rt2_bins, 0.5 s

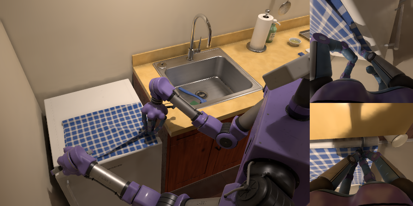R 568 -135 882, 4 28 -96, -9 96 28, 0, tips 0 -12 184, 10 5 180, -4 6 182, -13 -7 182. L 819 202 872, 53 -26 -81, -72 36 -59, 12, tips 0 0 179, 34 0 132, 0 -31 182, -34 0 132. Camera 152 626 1935, 33 -64 -70, -89 -46 0

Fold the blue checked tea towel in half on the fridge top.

0 128 128 129 128 128 128 253 128 95 139 164 128 145 128 167 144 92 125 145 122 136 128 128 128 128 229 128 128 128 128 128 128 128 122 127 128 128 128
